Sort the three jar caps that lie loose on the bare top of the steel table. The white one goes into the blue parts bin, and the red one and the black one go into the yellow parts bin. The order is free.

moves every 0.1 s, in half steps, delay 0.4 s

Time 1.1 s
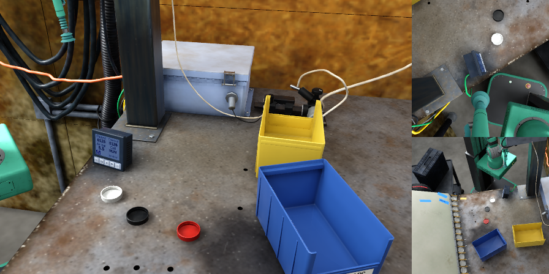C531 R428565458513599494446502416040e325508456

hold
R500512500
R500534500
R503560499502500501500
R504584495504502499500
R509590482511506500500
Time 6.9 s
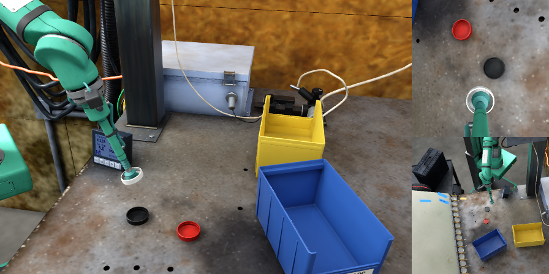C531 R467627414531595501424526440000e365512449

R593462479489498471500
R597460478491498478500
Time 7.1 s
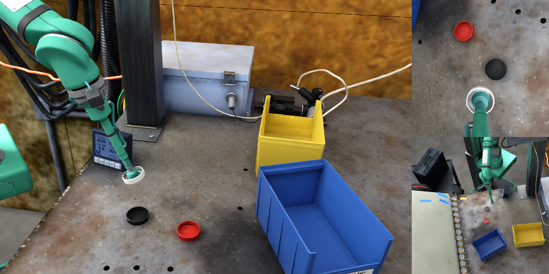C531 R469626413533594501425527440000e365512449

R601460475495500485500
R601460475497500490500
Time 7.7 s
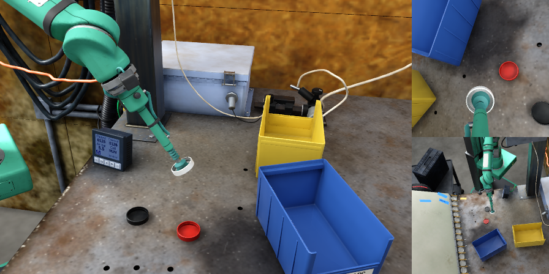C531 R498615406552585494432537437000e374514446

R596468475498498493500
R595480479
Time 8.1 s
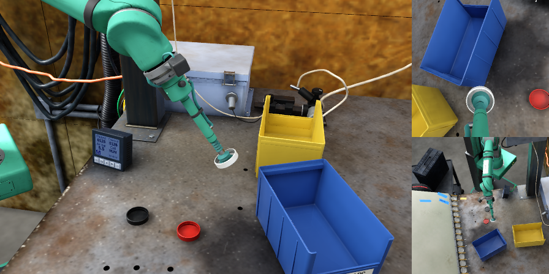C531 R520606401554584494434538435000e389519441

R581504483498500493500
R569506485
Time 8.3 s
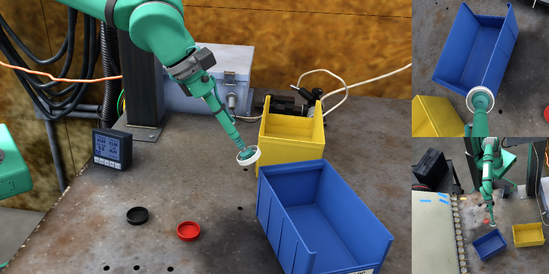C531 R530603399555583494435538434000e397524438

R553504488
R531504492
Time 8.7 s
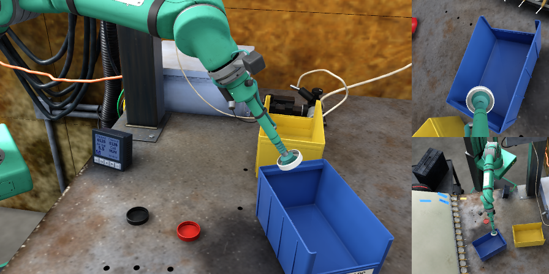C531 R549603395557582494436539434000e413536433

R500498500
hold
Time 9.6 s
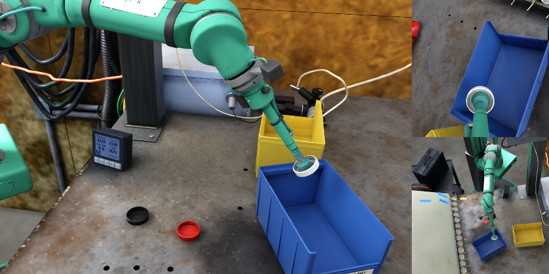C531 R554605393558581493437540434000e420543431

R516576502501500503500
R515564501501500503500
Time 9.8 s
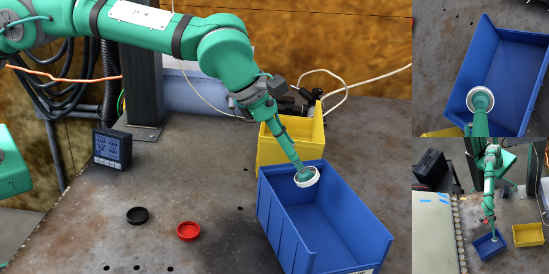C531 R556611393556582494436539434000e422546430

R510548502501500503500
R508534501501500503530
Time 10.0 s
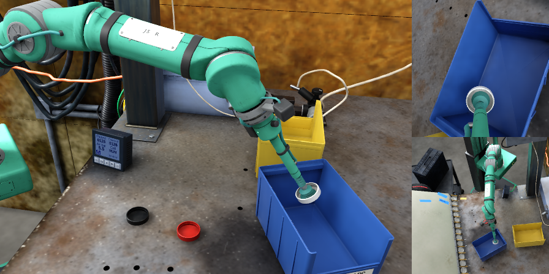C531 R558624393554584496435538434000e426552429

R504520499
R502514501
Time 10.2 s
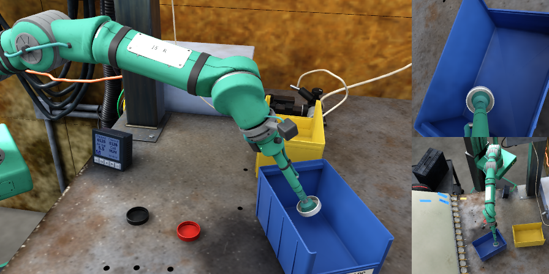C531 R560632393553585496435537434000e429556429

R502504501
hold
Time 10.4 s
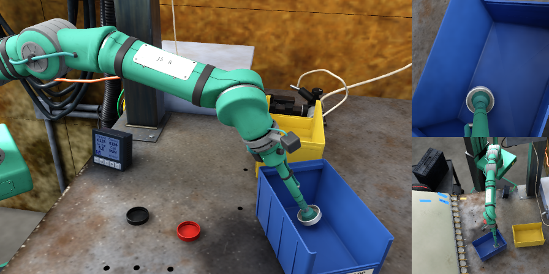C531 R561636394552585496434537434000e431560428

hold
R497496501
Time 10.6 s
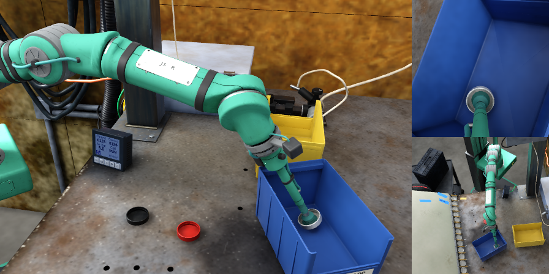C531 R561639393551586497434537435000e432562428

hold
hold
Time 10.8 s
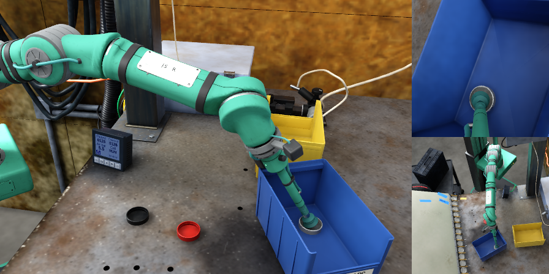C531 R562640393551586497434537435040e432563428

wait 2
R497496501
R496496501
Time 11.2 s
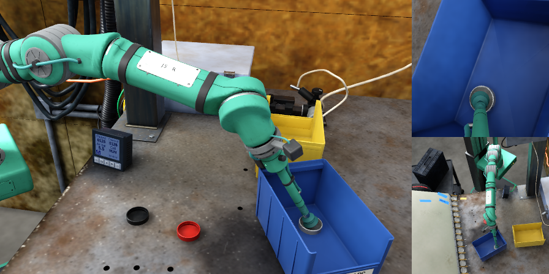C531 R562640393551586496434537435040e432563428

hold
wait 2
R493474502
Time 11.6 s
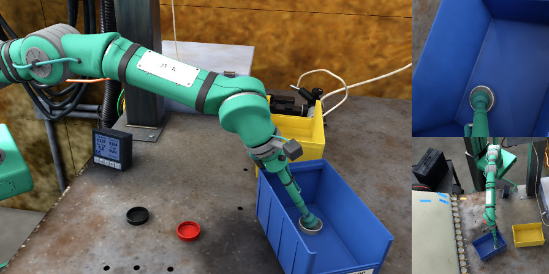C531 R561639394551586497434537435040e432562428

R489450500499500497500
R484420496498500495500
R478406496498502495500
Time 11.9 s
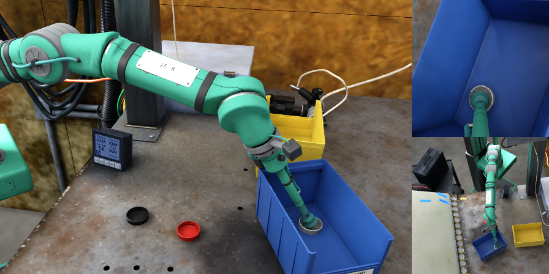C531 R561639393551586496434537435040e432562428

R476392496498502493500
R474396497498500495500
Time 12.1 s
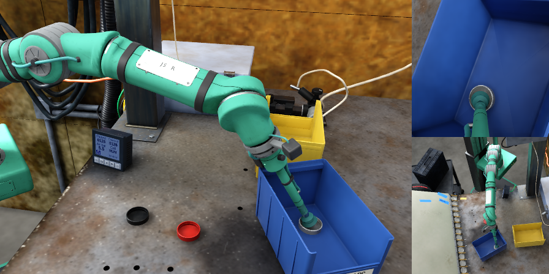C531 R561638394551586497434537435040e431561428

R459410496497502497500
R441428498499504497500
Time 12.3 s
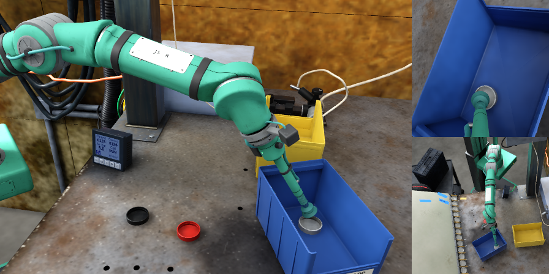C531 R559630393553585496435538434040e428556429

R426460499
R419494500501502503500
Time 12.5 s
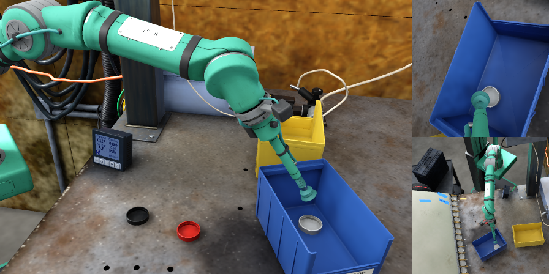C531 R558621393555583495435539435040e424549430

R415514499501504504500
R407524498501506504500
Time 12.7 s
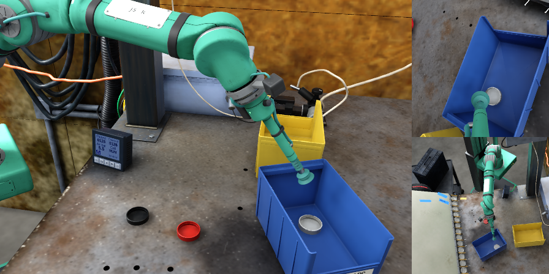C531 R555610392557582494436539434040e419542431

R400534500502506505500
R400538500502504505500
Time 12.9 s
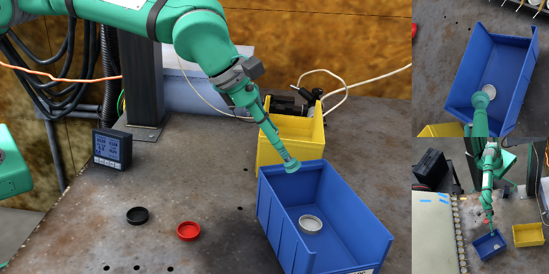C531 R545603392558581492435540435040e411534433

R400538500502506505500
R400538500502506507500
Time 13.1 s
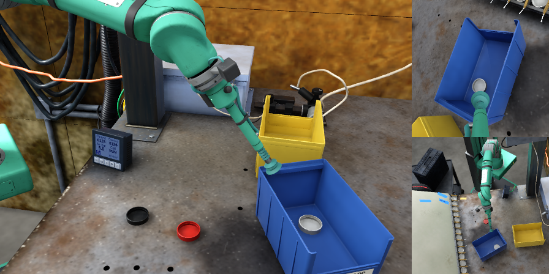C531 R536605391557582492434540436040e404529434

R401540498504506512500
R407544498510506521500e474496501
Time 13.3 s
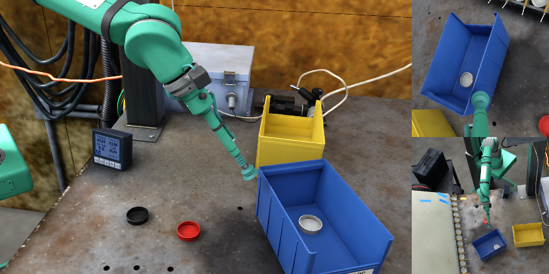C531 R528608391556582491433539438040e396524436

R422544499512504526500e492504493
R449540500510502521500e509506488
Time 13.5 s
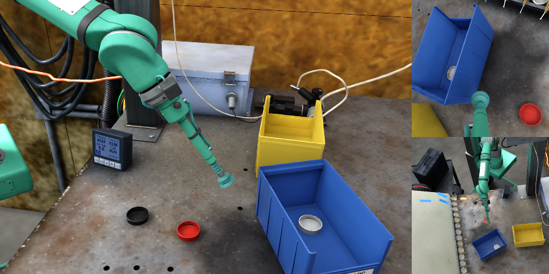C531 R514613391555583490430539440040e389520438

R477530500506502513500e515506488
R492516499502500507500e512506491
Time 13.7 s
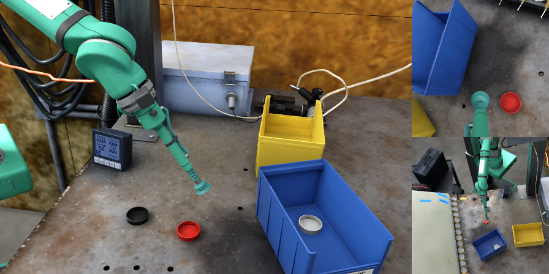C531 R503618391552585490428538442040e383518439

Re506502496
hold
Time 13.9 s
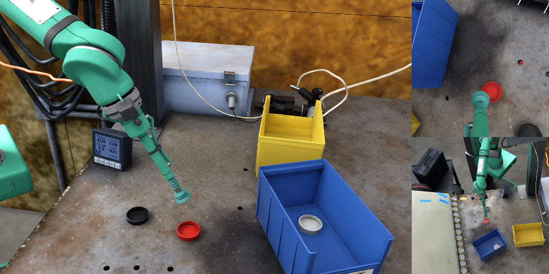C531 R494623391544589493424534445040e382518439

R501498503
R502502501501500503500
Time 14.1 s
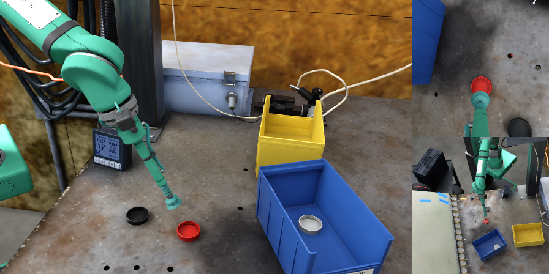C531 R491627391540591495422531446040e383519438

R506506500504500508500
R511514498506500513500
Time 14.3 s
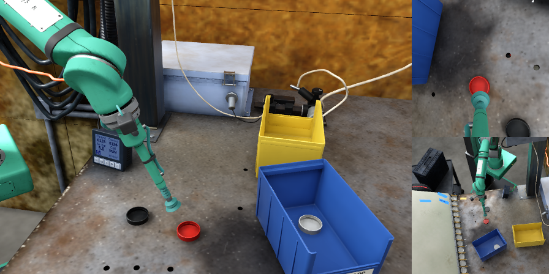C531 R491627390539592495422530446040e383519437

R517520495508500520500
R519524494511498523460
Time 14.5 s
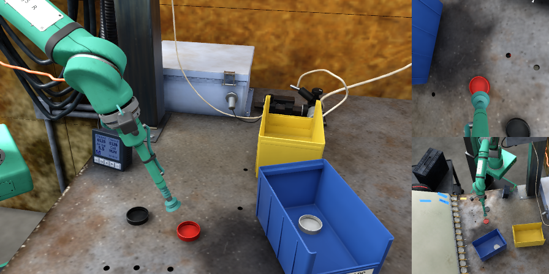C531 R491627390539592495422530446040e384519437

R520526497511498523500
R517528495509500522500
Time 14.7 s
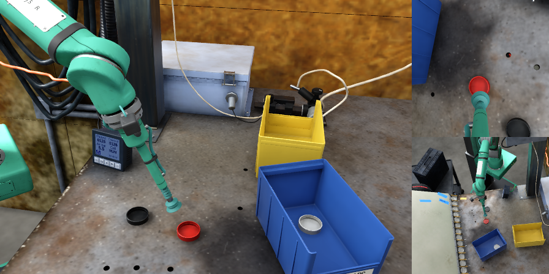C531 R491628390538593496421530446040e386520436

R514528497508500518500
R511530498506498513500
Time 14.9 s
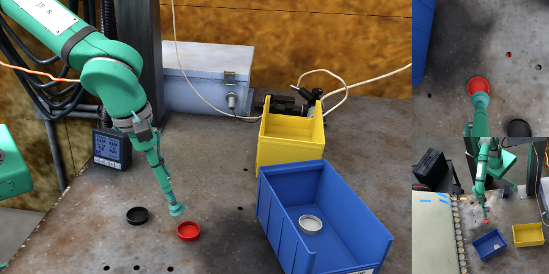C531 R492630390532595498420526447040e391523434

R504528499
R499526502502500501500
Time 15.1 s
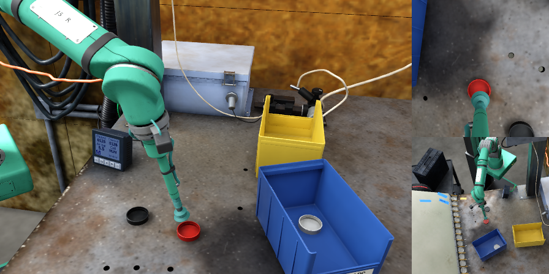C531 R495633389523597503418521447040e399528430

R497524501
R500520500
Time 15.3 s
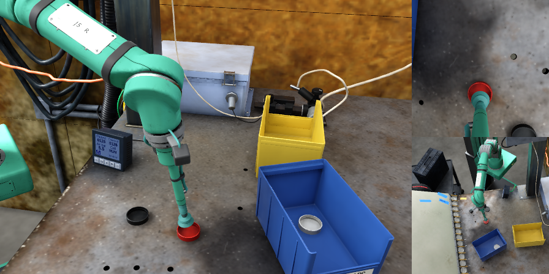C531 R497636389515599506416515448000e406533427

R498514499
R497508501
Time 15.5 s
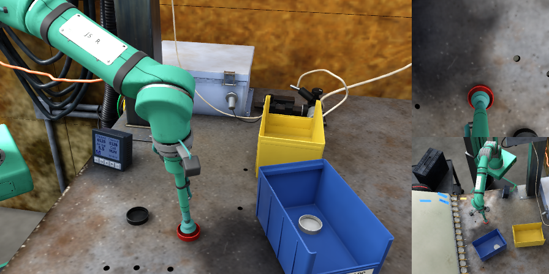C531 R498639389510599508416513447000e409536425

R497494501500500500500
R501470504499500497500
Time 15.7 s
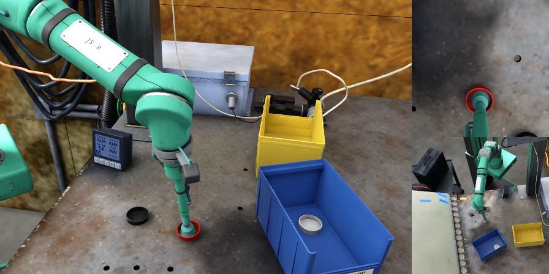C531 R498643389510599509416513447000e409537425

R509442510497498490500
R518432521495496483500
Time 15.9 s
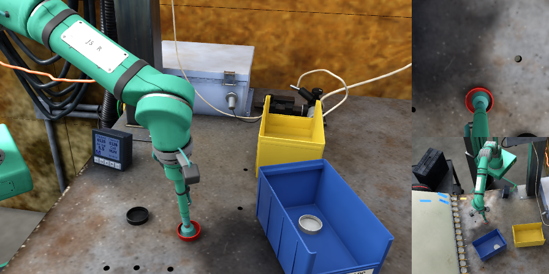C531 R498643389510599508416513447000e409537425

R531442539495494479500
R537456545494492481500
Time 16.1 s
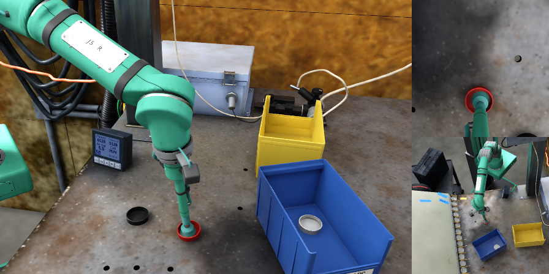C531 R498643389510599508416513447000e409537425

R531472539495492483500
R521484525498496489500
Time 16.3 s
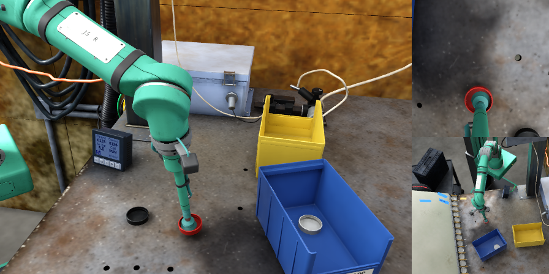C531 R498639389512599508416514447000e407534427

R511490510500498494500
R503498503
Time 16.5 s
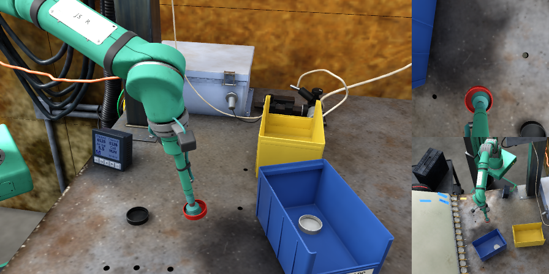C531 R502631393521598506419520445000e403530430

hold
hold
